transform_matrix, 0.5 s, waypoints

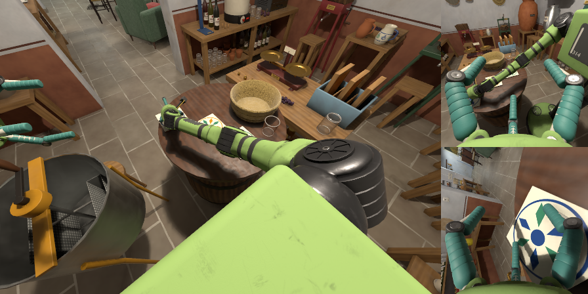R 756 -197 42, 86 -20 -47, -42 -80 -42, 101. L 445 77 404, -29 -95 -10, -88 22 41, 102. Camera 103 -44 597, 44 -34 -83, -61 -79 0
right matrix: 0.294 -0.418 0.859 0.756 -0.560 -0.804 -0.199 -0.197 0.774 -0.423 -0.471 0.042; gripper: 0.101
left matrix: 0.373 -0.883 -0.286 0.445 -0.204 0.223 -0.953 0.077 0.905 0.414 -0.097 0.404; gripper: 0.102

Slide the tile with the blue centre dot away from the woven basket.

right matrix: 0.293 -0.437 0.850 0.685 -0.587 -0.785 -0.201 -0.142 0.755 -0.440 -0.486 0.031; gripper: 0.102
left matrix: 0.375 -0.882 -0.285 0.448 -0.203 0.222 -0.954 0.078 0.904 0.416 -0.096 0.403
